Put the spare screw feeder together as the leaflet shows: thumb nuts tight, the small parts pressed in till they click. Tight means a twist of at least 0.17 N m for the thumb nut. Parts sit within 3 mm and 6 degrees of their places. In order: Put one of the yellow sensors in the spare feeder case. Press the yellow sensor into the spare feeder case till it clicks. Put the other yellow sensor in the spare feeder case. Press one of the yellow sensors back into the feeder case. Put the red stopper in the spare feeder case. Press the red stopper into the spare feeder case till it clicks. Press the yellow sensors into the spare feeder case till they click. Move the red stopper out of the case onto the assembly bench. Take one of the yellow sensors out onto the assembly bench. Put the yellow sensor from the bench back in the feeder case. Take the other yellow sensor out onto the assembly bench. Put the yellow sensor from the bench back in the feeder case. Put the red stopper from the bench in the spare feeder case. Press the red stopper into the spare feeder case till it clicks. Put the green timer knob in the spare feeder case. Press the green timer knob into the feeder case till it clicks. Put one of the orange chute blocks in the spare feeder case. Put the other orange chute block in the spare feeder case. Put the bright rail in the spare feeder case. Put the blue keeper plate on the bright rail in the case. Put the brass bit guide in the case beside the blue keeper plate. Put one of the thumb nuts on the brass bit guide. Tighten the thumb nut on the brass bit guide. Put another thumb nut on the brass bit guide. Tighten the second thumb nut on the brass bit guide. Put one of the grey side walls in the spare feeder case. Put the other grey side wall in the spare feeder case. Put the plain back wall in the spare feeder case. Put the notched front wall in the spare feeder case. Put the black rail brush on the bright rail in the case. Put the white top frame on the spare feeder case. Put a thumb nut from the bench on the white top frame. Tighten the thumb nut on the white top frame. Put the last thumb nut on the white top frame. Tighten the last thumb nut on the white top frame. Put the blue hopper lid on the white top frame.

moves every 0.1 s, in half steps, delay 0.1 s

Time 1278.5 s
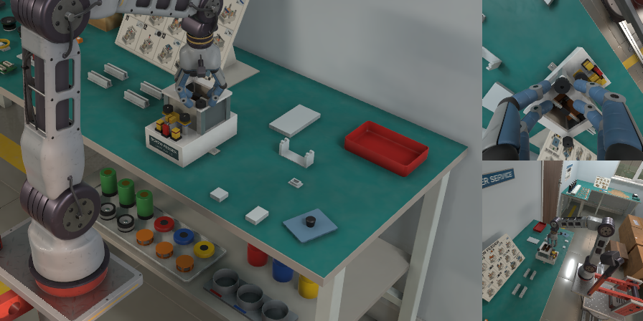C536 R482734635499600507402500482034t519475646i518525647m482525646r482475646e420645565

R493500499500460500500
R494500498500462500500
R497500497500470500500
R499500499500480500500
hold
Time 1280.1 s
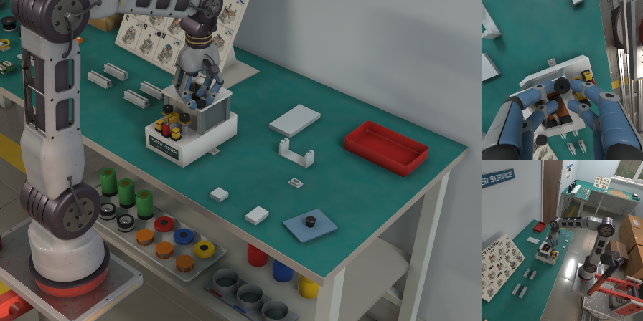C536 R480734634497600506413500450020t519482647i518518647m482511644r482490645e420645565

Rm500480488r500520488
R500500500500502500500i500467483
R499500501500508500500m500481490r500519489
R500498503500518500500
R502498504500528500500
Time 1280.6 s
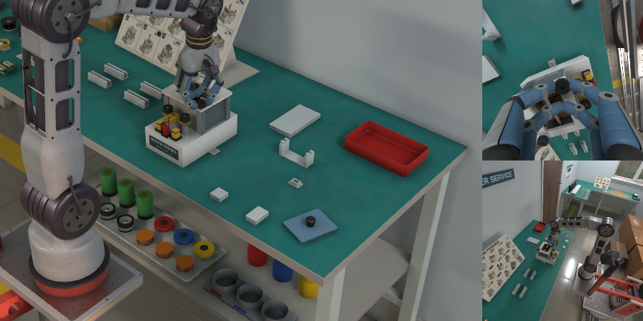C536 R481734634497600506411500455018t519483646i518517646m482505642r482495642e420645565

R503500503500536500500
R504500504500540500500
R506500502501542501500
R506500502501544501500
R506500502500544500500
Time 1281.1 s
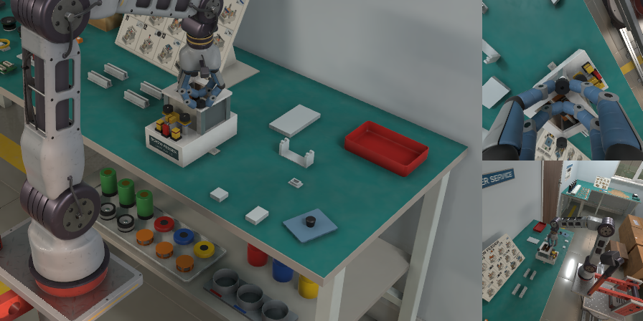C536 R482734635499600507401500487018t519483646i518517646m482505642r482495642e420645565

R506500502500544500500
R506500502500542500500
R506500502500542500500
R506500502500542500500
R506500500500544500500
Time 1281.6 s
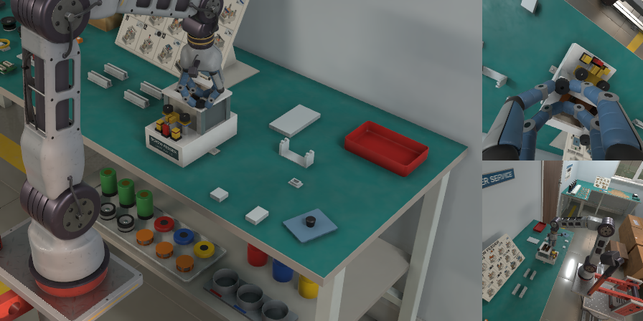C536 R483734635501600507403500523018t519483646i518517646m482505642r482495642e420645565

R506500500500544500500
R506500500500544500500
R506500500500542500500
R506500500500542500500
R505500497500542500500
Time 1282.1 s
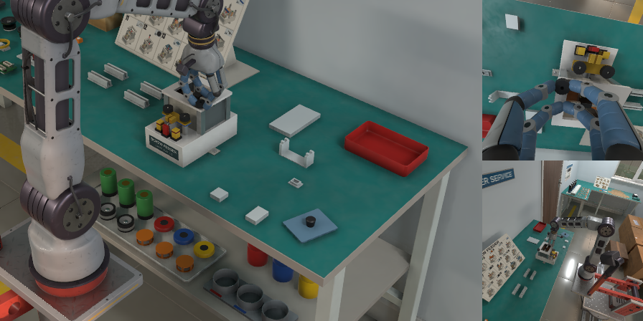C536 R485734634503600506418500557018t519483646i518517646m482505642r482495642e420645565

R505500497501544499500
R505500497501544499500
R505500497500542500500t500517493i500475489m500489494r500512494
R505500497500542500500t500519492i500473488m500487493r500514493
R505500497500542500500t500521490i500470485m500484491r500517491
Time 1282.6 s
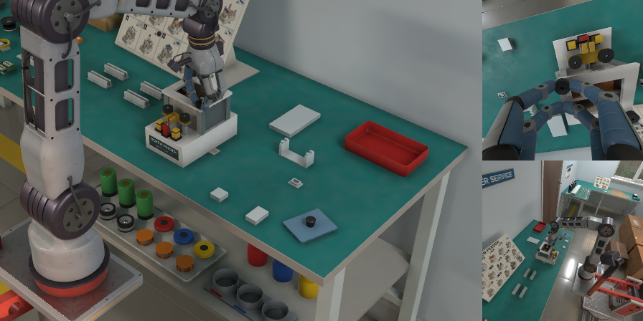C536 R486734633505600504443500582018t519483646i518517646m482505642r482495642e420645565

R504500496500542500500t500523489i500467483m500481489r500520489
R504500496500542500500
R504500496500542500500
R504500496500544500500r500519489
R502500494500544500500
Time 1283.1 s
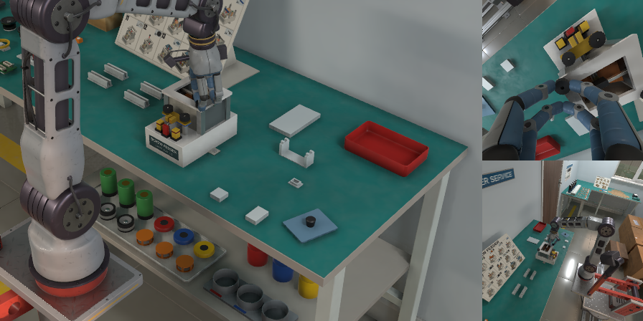C536 R486734632506600502477500597018t519483646i518517646m482505642r482495642e420645565

R502500494500542500500
R502500494500542500500
R502500494500542500500
R502500494499542499500
R501500493499542499500
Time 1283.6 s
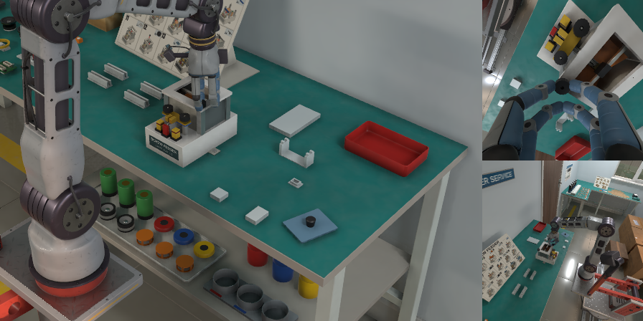C536 R487734630507600499513500599018t519483646i518517646m482505642r482495642e420645565

R501500493500542500500
R501500493500542500500
R500500494500542500500
R500500494500544500500
R500500494500544500500
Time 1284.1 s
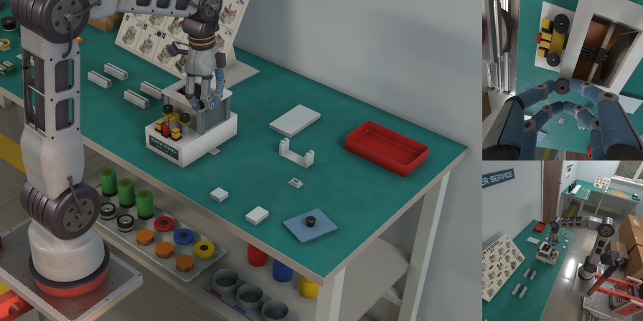C536 R486734629506600497548500588018t519483646i518517646m482505642r482495642e420645565

R500500494500542500500
R500500494500542500500
R498500493500542500500
R498500493499542499500
R500500494499542499500i501467483
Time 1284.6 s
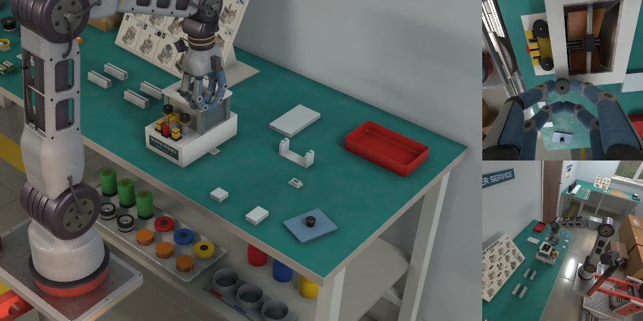C536 R485734628505600495576500565018t519483646i518517646m482505642r482495642e420645565

R498500496500544500500i501467483
R497500495500544500500i501467483
R497500495500542500500i502468483
R497500495500542500500i502468483
R497500495500542500500i502467483
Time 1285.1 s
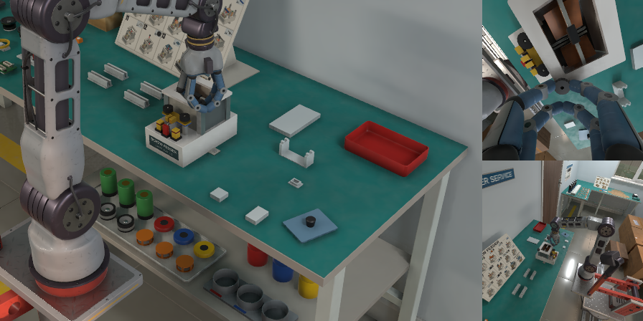C536 R484734627503600494594500534018t519483646i518517646m482505642r482495642e420645565

R496500496500542500500i502468483
R496500496500542500500t499523489i502468483
R496500496500544500500i502468483
R496500496499544501500i502468483
R496500496497542500500i502468483
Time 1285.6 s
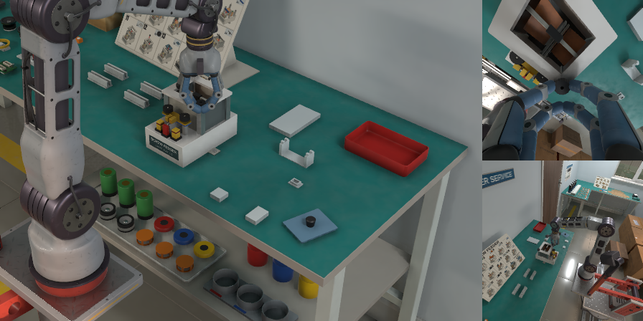C536 R483734627500600494600500498018t519483646i518517646m482505642r482495642e420645565

R494498498499542499500i502467483
R494498498500542500500i502468483
R494500498500544500500i502467483
R494500498499544501500i502467483
R494500498500542500500i502468483
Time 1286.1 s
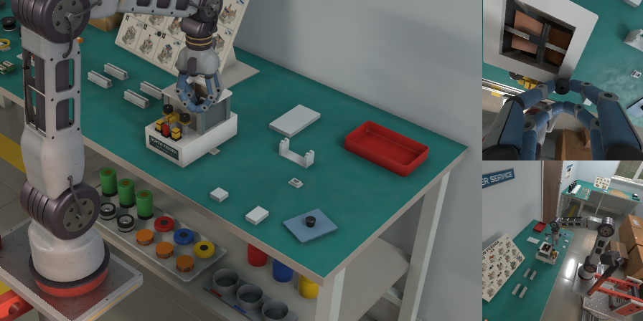C536 R481734627498600494593500462018t518483646i518517646m482505642r482495642e420645565

R496500499500542500500i502467483
R496500499500542500500i502468483
R494500500499544501500i502468483
R494498500499544501500i502468483
R494500500500542500500i502468483
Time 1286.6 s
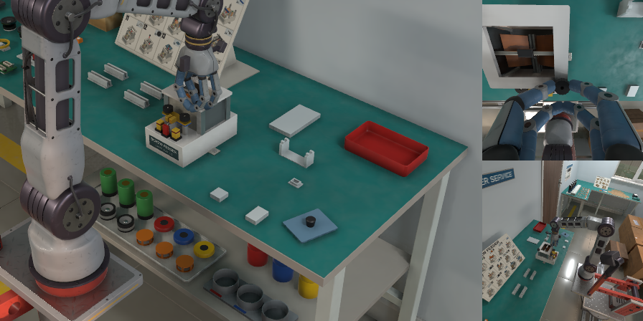C536 R480734628495600495573500432018t518483646i518517646m482505642r482495642e420645565

R494500500500542500500i502468483
R494498500500542500500i502468483
R496498502499544501500i502468483
R496500502500542500500i502468483
R496500502500542500500i502468483
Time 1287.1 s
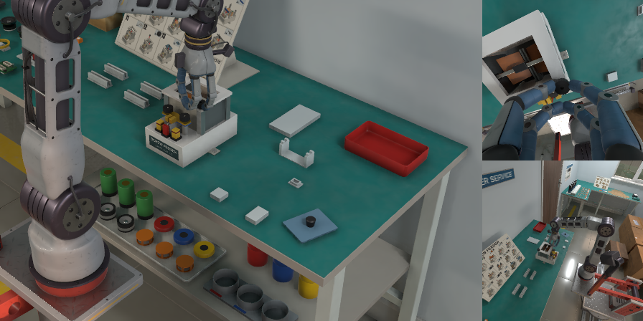C536 R479734629494600497544500410018t518483646i518517646m482505642r482495642e420645565

R495500503500542500500i502468483
R496500504499544501500i502468483
R496500504499544501500i502468483
R497500503500542500500i502467483
R497500503500542500500i502467483
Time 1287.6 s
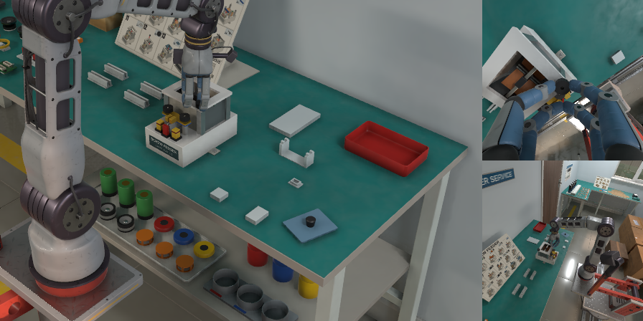C536 R479734630493600499509500400018t518483646i518517646m482505642r482495642e420645565

R497500503500542500500i502468483
R496500504500542500500i502468483
R497500503500534500500i502468483
R497498503499524501500i502468483
R499498501499514501500i502468483
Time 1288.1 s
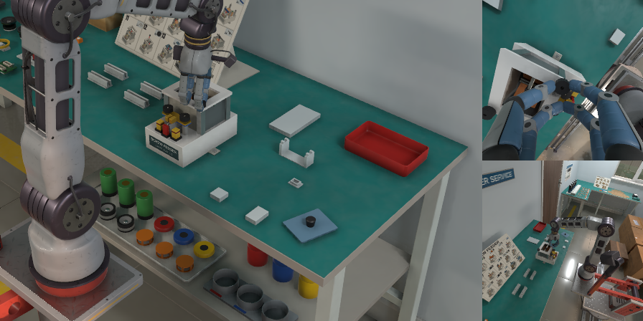C536 R479734632494600501478500402018t518483646i518517646m482505642r482495642e420645565

R497500500i502468483
Ri502467483
Ri502468483
Ri502468483
Rt500517492i501475488m500485492r500515492
Rt500506498i500491497m500495498r500505498
Rt500499500i500500501m500501500r500499500
Ri500501500
hold
Rt500500499i500500499m500500499r500500499
Rt500498500i500502500m500502500r500498500
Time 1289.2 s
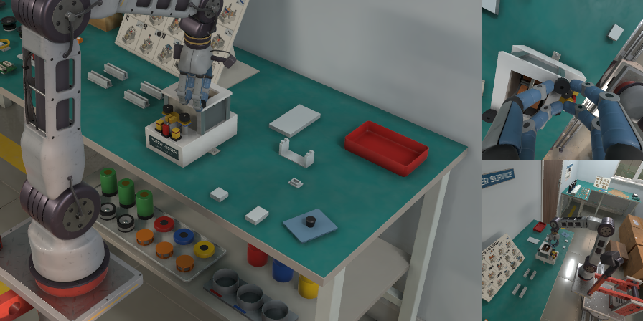C536 R478734632493600501476499403023t518480646i518519647m482508642r482493642e420645565

Rt500493500i500506500m500510502r500490502
Rt500492500i500507500m500514503r500486503
Rt500495500i500505500m500513503r500486503
Rt500500501i500502500m500509502
Rt500502500r500495501
Rt500502500m500503501r500497501
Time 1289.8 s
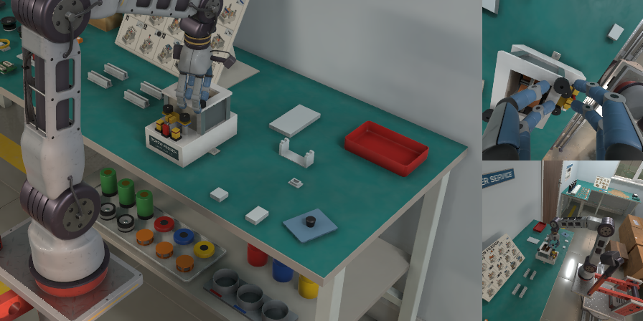C536 R478734632493600501476499403036t518473647i518525647m482523646r482478646e420645565

hold
hold
R500500500500496500500
R499500499500488500500
R500500497500476500500
R501500496500466500500
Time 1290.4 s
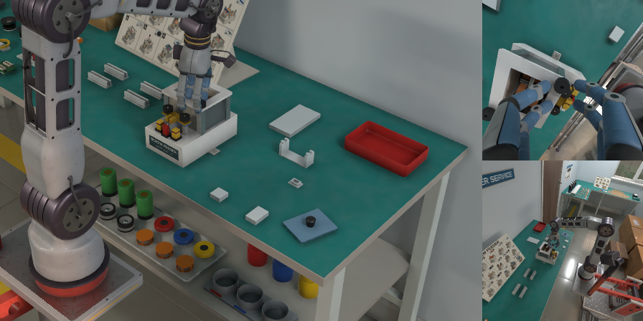C536 R478734631493600500484499401035t518475647i518525647m482524646r482476647e420645565

R501500496500462500500
R500502494500460500500
R500500494500458500500
R501500493500456500500
R502500494500456500500
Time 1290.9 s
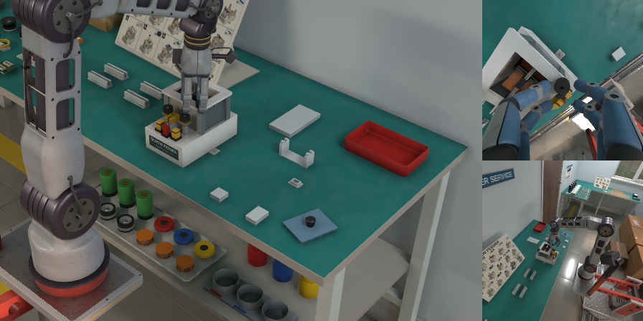C536 R478734630493600498519499402035t518475647i518525647m482524646r482476647e420645565

R502500494500458500500
R502500494500458500500
R502498494500458500500
R502500494500458500500
R504500496500458500500
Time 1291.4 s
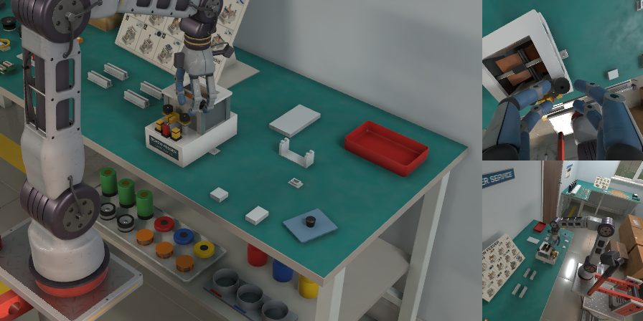C536 R479734628494600496553499415035t518475647i518525647m482524646r482476647e420645565

R505500494500458500500
R505500494500458500500
R504500496500458500500
R503500497500458500500
R505498497500458500500
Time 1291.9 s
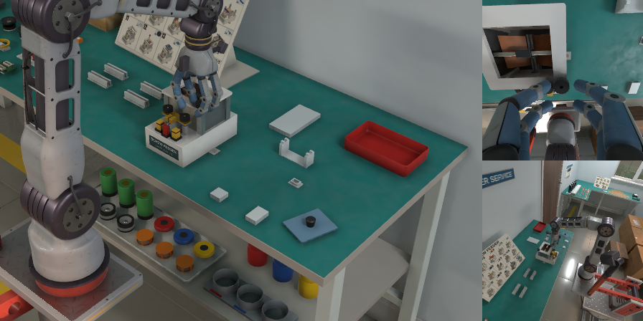C536 R480734627496600494580500440035t518475647i518525647m482524646r482476647e420645565

R505498497500458500500
R505500497500458500500
R504500498500456500500
R506500500500456500500
R506500500500458500500
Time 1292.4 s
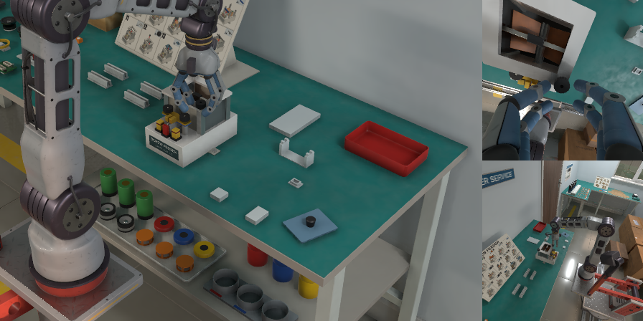C536 R482734627499600493596500474035t518475647i518525647m482524646r482476647e420645565

R507502498500458500500
R507500498500458500500
R507500498500458500500
R506500500500458500500
R504500501500458500500
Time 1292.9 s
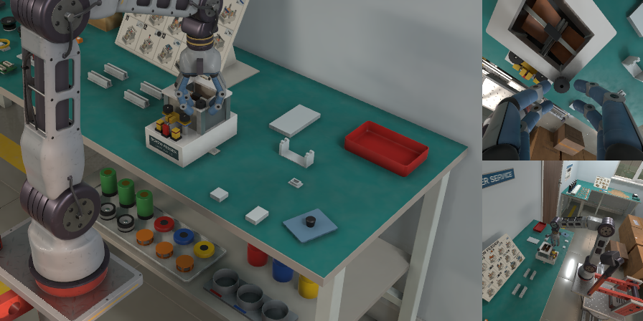C536 R483734626501600493599500510035t518475647i518525647m482524646r482476647e420645565

R504500501500458500500
R504500501500458500500
R504500501500458500500
R504500504500458500500
R506500505500458500500
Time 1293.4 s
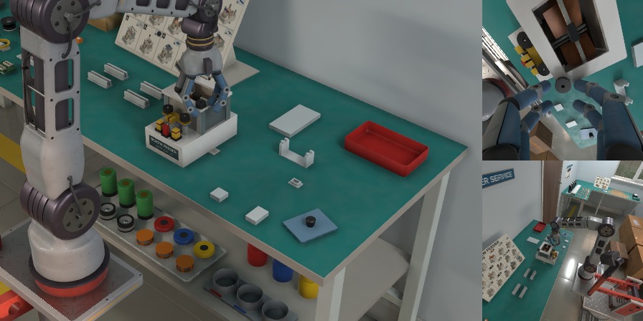C536 R484734627503600494589500545035t518475647i518525647m482524646r482476647e420645565

R506500505500458500500
R506500502500458500500
R506500502500458500500
R504500504500456500500
R503500505500456500500
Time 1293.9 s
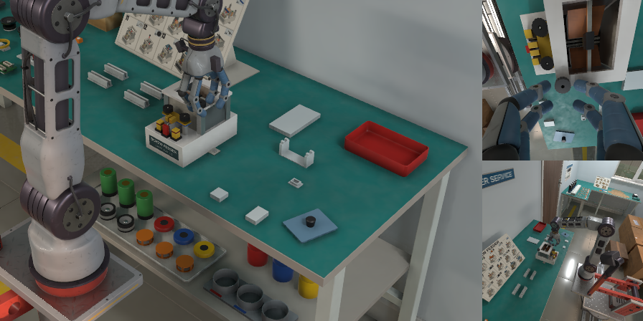C536 R486734628505600495567500574035t518475647i518525647m482524646r482476647e420645565

R503500505500458500500
R503500505500458500500
R503500505500458500500
R502500504500458500500
R500500506500458500500
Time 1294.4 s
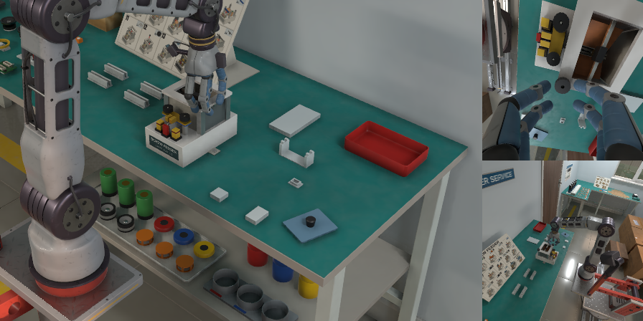C536 R487734629507600498535500594035t518475647i518525647m482524646r482476647e420645565

R502500507500458500500
R501500508500458500500
R502500507500458500500
R500500506500458500500
R500500506500458500500
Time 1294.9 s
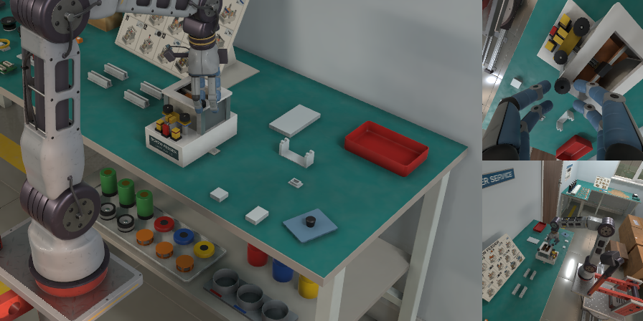C536 R487734631507600500499500600035t518475647i518525647m482524646r482476647e420645565

R498500506500458500500
R498500506500458500500
R499500504500458500500
R499500504500458500500
R498500506501458501500
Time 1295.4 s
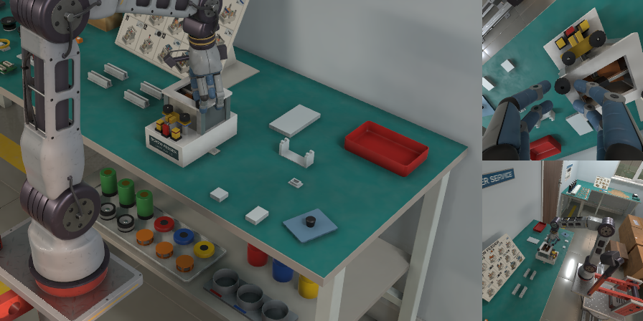C536 R487734632507600502463500593035t518475647i518525647m482524646r482476647e420645565

R498500506501458501500
R498500506500456500500
R498500506500456500500
R495500506500458500500
R496500504500458500500
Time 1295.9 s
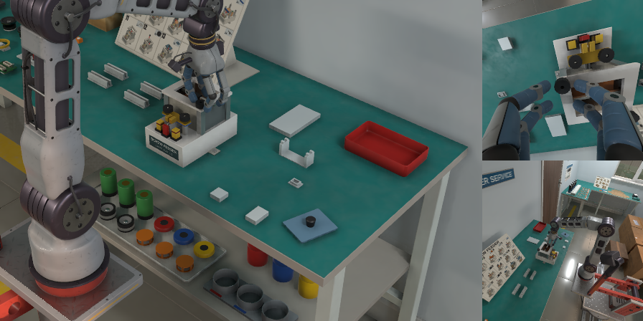C536 R486734634505600505432499573035t518475647i518525647m482524646r482476647e420645565

R495500503500458500500
R496500504500458500500
R495500503500458500500
R495500503500458500500
R495500503500458500500
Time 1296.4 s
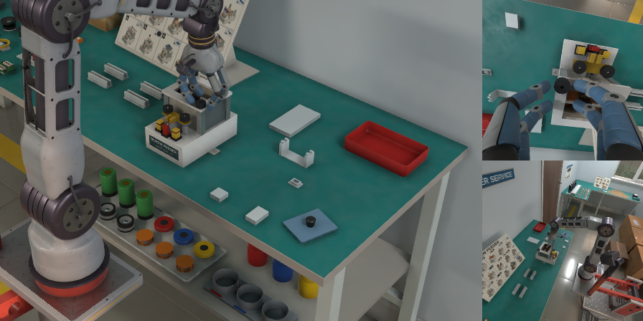C536 R484734635503600506410500544035t518475647i518525647m482524646r482476647e420645565

R495500503500458500500
R493500502500458500500
R494500500500458500500
R494500500500458500500
R494500500500458500500
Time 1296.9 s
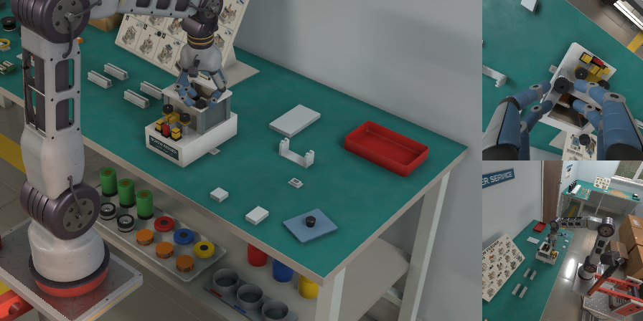C536 R483734635500600507400500508035t518475647i518525647m482524646r482476647e420645565

R493500499500456500500
R493500499500456500500
R496500499500458500500
R496500499500458500500
R494500498500458500500
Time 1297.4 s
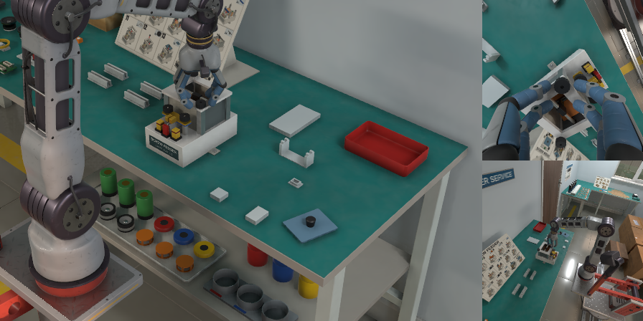C536 R481734635498600507404500471035t518475647i518525647m482524646r482476647e420645565

R494500498500460500500
R494500498500462500500
R497500497500470500500
R497500497500480500500
hold
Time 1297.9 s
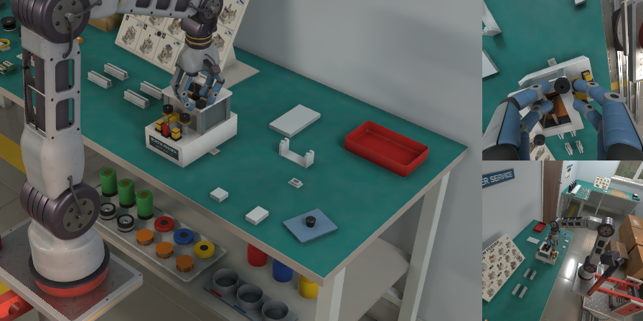C536 R480734634496600506416500445035t518475647i518525647m482524646r482476647e420645565

hold
hold
Rt500504500i500496500m500497500r500503500
Rt500507500i500492500m500493500r500507500
Rt500510500i500489500m500490500r500510500
Rt500505500i500495500m500495500r500505500
